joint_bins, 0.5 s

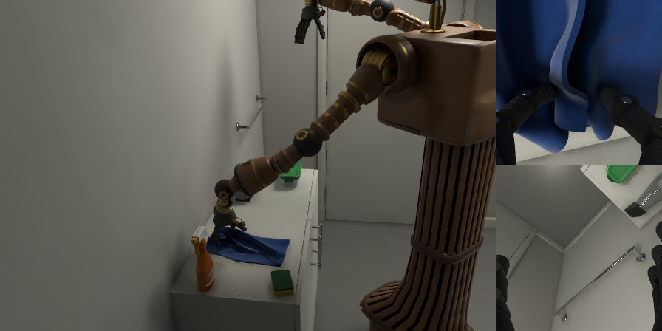R joints 111 -22 5 9 -114 -65, 665 30 663, 0 0 -100, 0 100 0, 126, tips 0 -75 145, 23 74 147, 0 74 147, -23 74 147. L joints 5 52 33 -111 55 54, 334 772 22, 15 4 -99, -27 96 0, 37, tips 0 28 145, 23 -99 132, 0 -27 146, -23 -102 130. Torso joints 944. Camera -883 1377 946, 78 -47 -41, -55 -84 -7

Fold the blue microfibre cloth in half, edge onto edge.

133 128 119 129 133 127 255 128 128 128 128 128 128 128 128 128 128 128 128 129 130 126 130 129 125 80 128 123 127 128 129 129 128 136 126 128 131 130 129
